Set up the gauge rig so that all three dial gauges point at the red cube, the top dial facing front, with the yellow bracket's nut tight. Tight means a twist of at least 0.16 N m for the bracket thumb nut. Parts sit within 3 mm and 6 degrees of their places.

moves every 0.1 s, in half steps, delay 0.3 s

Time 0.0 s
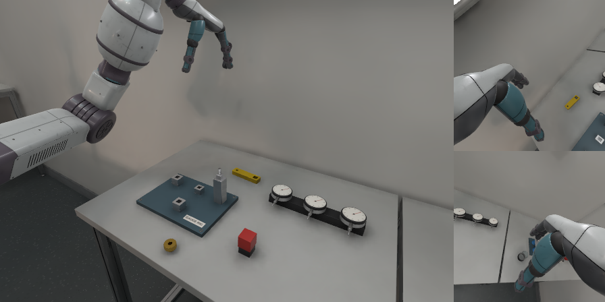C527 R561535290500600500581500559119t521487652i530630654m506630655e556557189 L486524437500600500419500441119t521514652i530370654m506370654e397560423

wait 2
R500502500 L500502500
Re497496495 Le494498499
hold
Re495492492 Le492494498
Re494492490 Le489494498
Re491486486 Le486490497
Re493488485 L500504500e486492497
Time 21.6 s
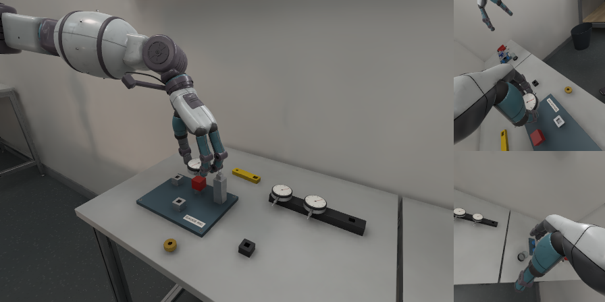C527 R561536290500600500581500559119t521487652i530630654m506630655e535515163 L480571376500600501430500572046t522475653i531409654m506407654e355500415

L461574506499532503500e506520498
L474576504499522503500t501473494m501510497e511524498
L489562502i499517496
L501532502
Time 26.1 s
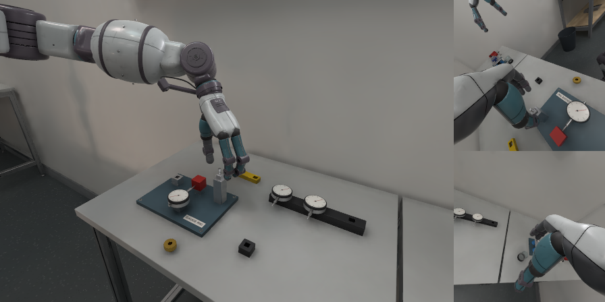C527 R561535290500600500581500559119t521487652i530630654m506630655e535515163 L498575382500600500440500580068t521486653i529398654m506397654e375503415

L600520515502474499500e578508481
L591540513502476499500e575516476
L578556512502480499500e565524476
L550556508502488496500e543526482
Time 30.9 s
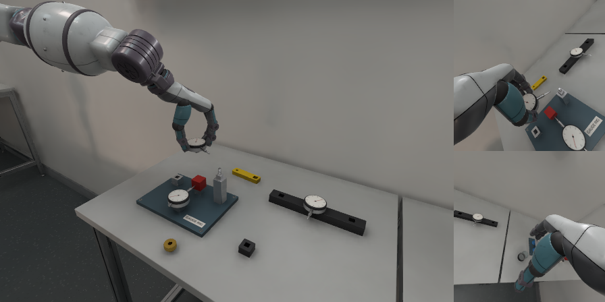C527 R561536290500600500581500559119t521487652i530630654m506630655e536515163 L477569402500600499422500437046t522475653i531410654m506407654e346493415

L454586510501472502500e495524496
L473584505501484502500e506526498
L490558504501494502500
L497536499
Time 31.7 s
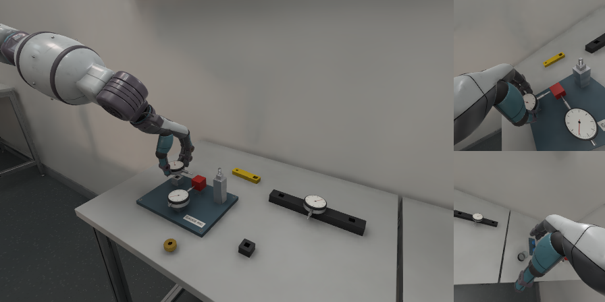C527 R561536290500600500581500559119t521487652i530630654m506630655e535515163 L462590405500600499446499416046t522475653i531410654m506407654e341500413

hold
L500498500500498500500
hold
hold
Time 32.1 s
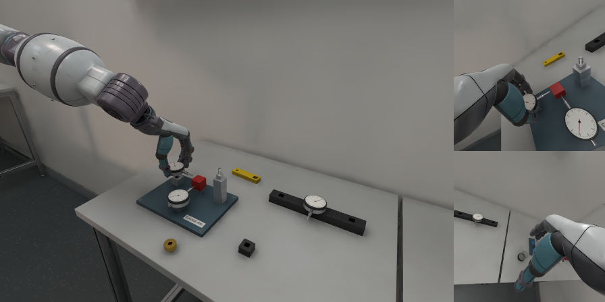C527 R561535290500600500581500559119t521487652i530630654m506630655e535515163 L462591406500600499446499416047t522475653i530409654m506407654e341500413

L500500500
L503504501502502499500
L504506500502504499500
L504506500
L502506499t501471493m501511497
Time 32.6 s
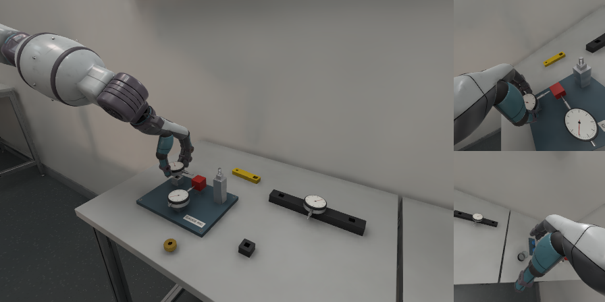C527 R561536290500600500581500559119t521487652i530630654m506630655e535515163 L462590406500600499446499416047t522475653i529409654m506407654e341500413

L500506500
L500506500
L500506500
L500508500
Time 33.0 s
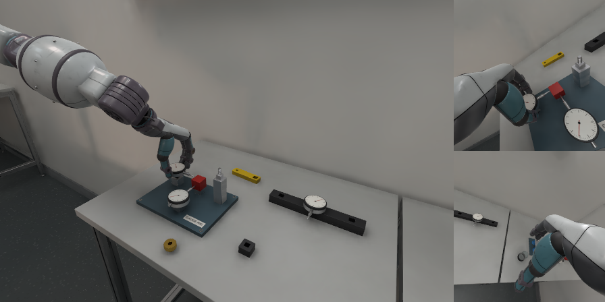C527 R561536290500600500581500559119t521487652i530630654m506630655e535515163 L463592406500600500445500417047t522475653i529409654m506407654e342501413

L500510500
L500510500
L500510500
L500510500
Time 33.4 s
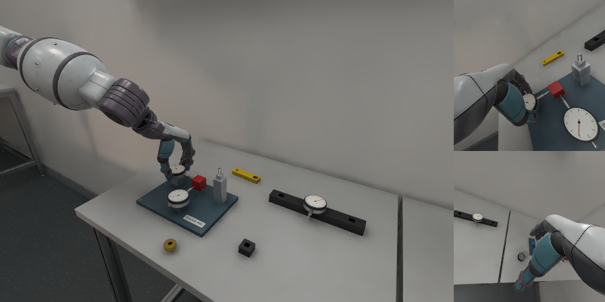C527 R561536290500600500581500559119t521487652i530630654m506630655e535515163 L463593406500600500445500417047t522475653i529409654m506407654e342501413

hold
hold
hold
R500500500 Lt500485497i500509498m501506499
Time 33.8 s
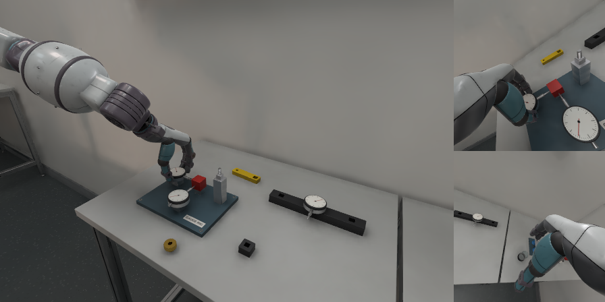C527 R561536290500600500581500559119t521487652i530630654m506630655e535515163 L463596406500600500445500417047t522475653i529409654m506407654e342502413

L499500498t501500500i500501500m500501500
Lt500501500i500499500m500499500
hold
Lt500501500i500499500m500499500
L500496500
L503474501t500505500i500496500m500496500
L510450501t500503500i500497500m500497500
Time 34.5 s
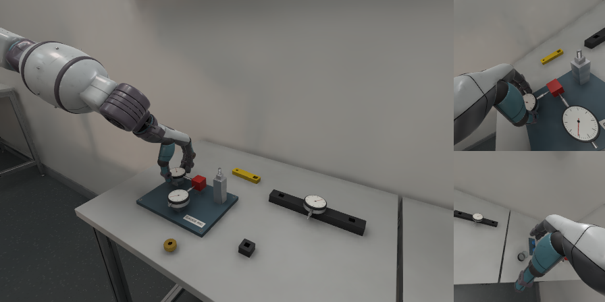C527 R561536290500600500581500559119t521487652i530630654m506630655e535515163 L463596406500600500445500417051t522477653i530407655m506405655e342502413

L540442508500502500500t500505500i500495500m500495500e523478507
L572452513500504500500t500501500i500498500m500499500e557480511
L597476519500506500500m500501500e584492513
L604498519500506500500t499497500i500502500e595504511
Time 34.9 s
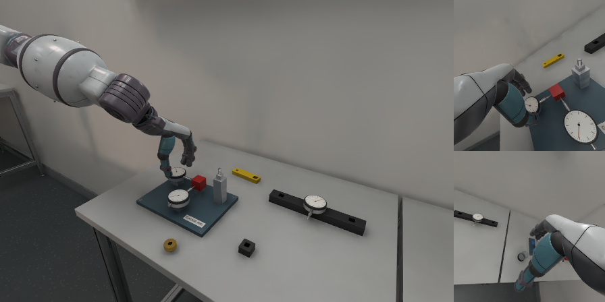C527 R561535290500600500581500559119t521487652i530630654m506630655e535515163 L464589406500600500445500417058t522481653i530404655m505402655e342501413

L607510520500504500500t499499500i500501500m500501500e598510505
L604510522502504499500t500493500i500504500m500502500e597510500
L603514520502504499500t500499500i500501500e595508497
L599524518502506499500t500497500i500504500m500505500e595516492
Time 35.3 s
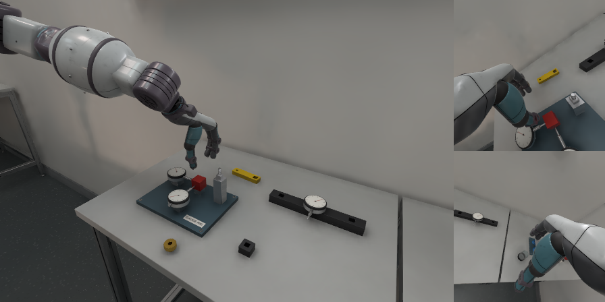C527 R561536289500600500581501559119t521487652i530630654m506630655e535515163 L484585410500600499441499419058t521481653i530403655m505402655e357499416

L604522519502506499500t500497500i500505500m500505500e591516487
L598528521i500505500m500505500e589518484
L568538514502502499500m500502500e564522485
L537532510t500489499i500507499m500504499
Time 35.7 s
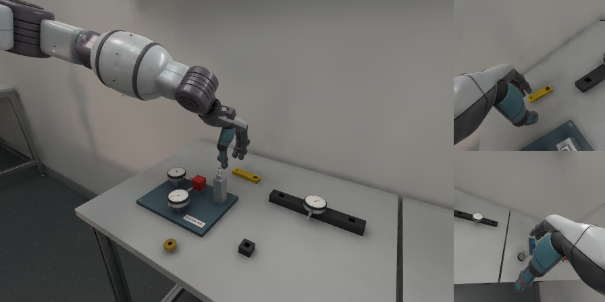C527 R561535290500600500581500559119t521487652i530630654m506630655e535515163 L506588414499600499439499421051t521478653i530406655m506406655e378501415

L512524504t500499500i500501500m500502500
L501518502m500501500
hold
hold
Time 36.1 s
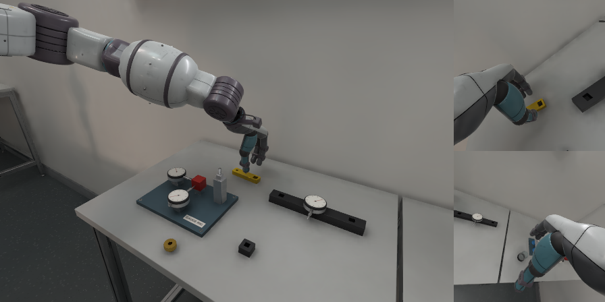C527 R561536290500600500581500559119t521487652i530630654m506630655e535515163 L519595417499600500437499422038t522470653i530413654m506410654e393504412

L500502500i500499500
hold
hold
hold
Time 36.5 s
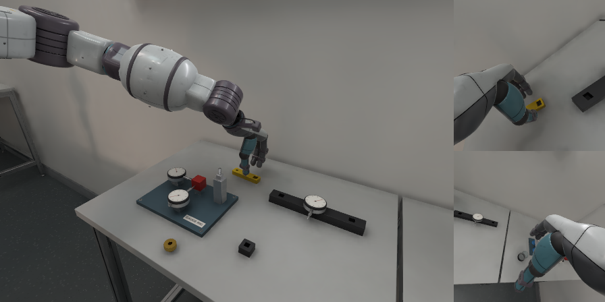C527 R561535290500600500581500559119t521487652i530630654m506630655e535515163 L519597417500600500437500422042t522473653i530411655m506410654e393506412

L499520503500502500500
L499538503
L498546501t500499500i500501500m500501500
L502532499499502498500i500502500m500502500e505512497
L500520500t500495500i500505500m500505500
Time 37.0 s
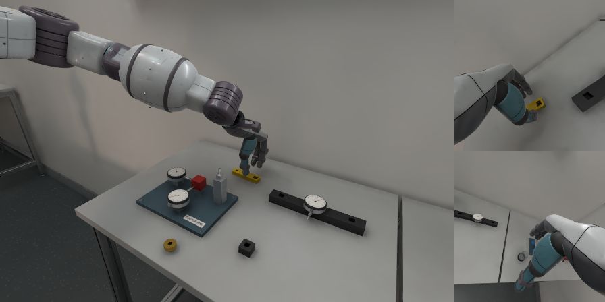C527 R561535289500600500581500559119t521487652i530630654m506630655e535515163 L519598417500600500437500422043t522474653i530410655m506410654e393507412

L500508500t500492500i500508500m500508500
Lt500490500i500510500m500510500
L500508500t500489500i500506500m500505500
Lt500496500i500506500m500505500
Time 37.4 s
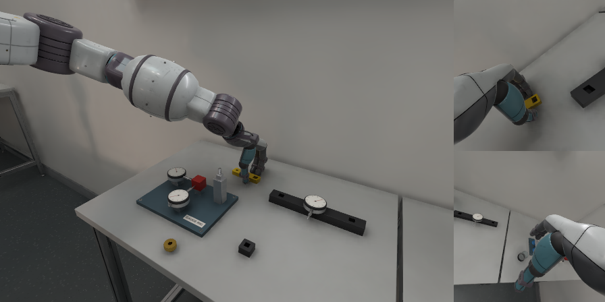C527 R561535290500600500581500559119t521487652i530630654m506630655e535515163 L519605417500600500436500423039t522472653i530412655m506413654e394510411

Lt500499500i500502500m500501500
L499504503t501488496i500508497m500505498
L498496501t502476493i500514495m501507497
L496470498t503471490i500517494m501509496
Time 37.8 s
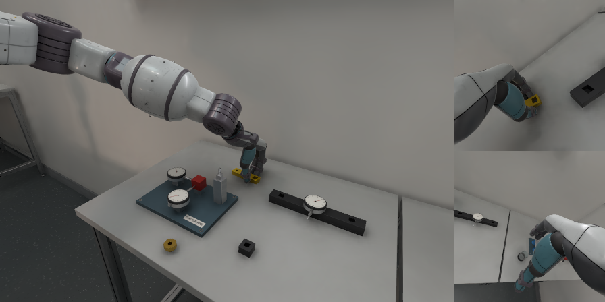C527 R560535289500600500581500559119t521487652i530630654m506630655e535515163 L519605417500600499436499423024t521465654i530421655m506421655e394510411

L492438491t503471490i500518494m501510496
L478416476500498500500t503470489i499520493m500511496e474458512
L463414460500496500500e466454514
L450422444501494502500t503471490e461462513
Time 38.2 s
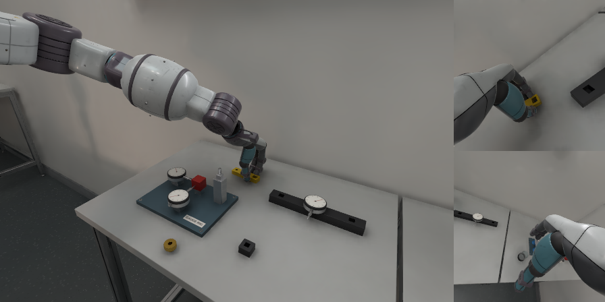C527 R561536290500600500581500559119t521487652i530630654m506630655e535515163 L519603417500600499436499423020t522463653i530423654m506422654e393509411

L442434438499494503500e457470511
L439438434498494501500t503473491i500518494e458472508
L437444434499494503500t502474491m501509496e461476506
L435450430499494503500t502476492i500517494e465480505
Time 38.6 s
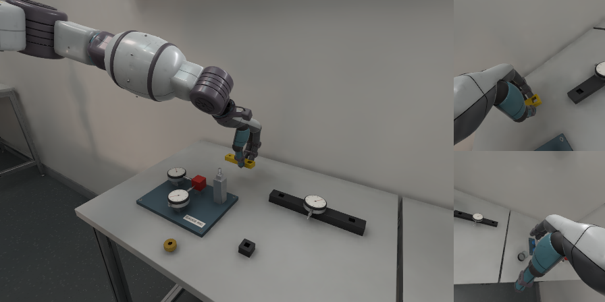C527 R561536289500600500581500559119t521487652i530630654m506630655e535515163 L512586409501600500438501421020t522463653i529423654m506423654e385501414

L437456434499494503500i500516495e470482505
L452482450t502477493e482492502
L472504470499496503500
L487518487498498504500
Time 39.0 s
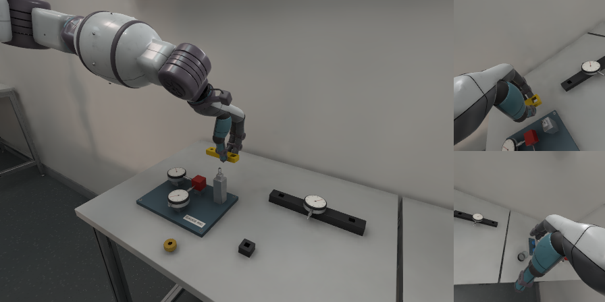C527 R561535290500600500581500559119t521487652i530630654m506630655e535515163 L499573395501600500442501419020t522463653i530423654m506422654e376496415

L497516495t502477493i499515495m500508497
L500506500t502478493i499514495
L500502500
hold
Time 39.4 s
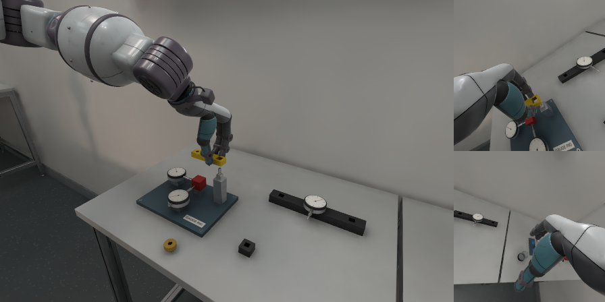C527 R561535289500600500581500559119t521487652i530630654m506630655e535515163 L491572388500600500444500417020t522464653i530423655m506423654e374496416

hold
hold
Lt502477493i500515495m500509497
hold
